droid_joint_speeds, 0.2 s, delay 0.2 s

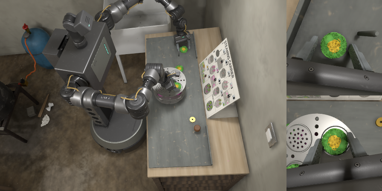R joints 98 8 -98 102 -67 -20 -29, 560 25 174, 43 26 -87, 52 -85 0, 56. L joints 94 61 -124 91 -41 11 -116, 529 430 26, 19 -31 -93, -86 -52 0, 72. Torso joints 730. Camera 744 -729 1506, -24 43 -87, 96 26 -14

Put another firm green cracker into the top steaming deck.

[0.00, 0.00, 0.00, -0.01, 0.00, 0.00, 0.00, 0.38, -0.01, -0.01, 0.00, -0.01, 0.01, 0.01, 0.00, 0.52, 0.000]
